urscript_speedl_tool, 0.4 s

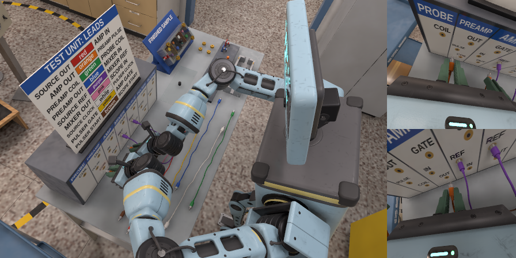R -142 918 511, -67 69 26, 47 13 87, 12. L -200 865 384, -69 69 22, 31 1 95, 13. Base. Camera 1895, 9 82 56, 99 -10 0

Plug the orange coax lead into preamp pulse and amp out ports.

speedl(in_tool([-0.021, -0.026, 0.126, 0.15, -0.01, -0.11]), a=5) # right
rq_move(255) # right
speedl(in_tool([-0.020, 0.032, 0.127, -0.13, 0.01, 0.10]), a=5) # left
rq_move(255) # left
set_base([0.000, 0.000, 0.000])
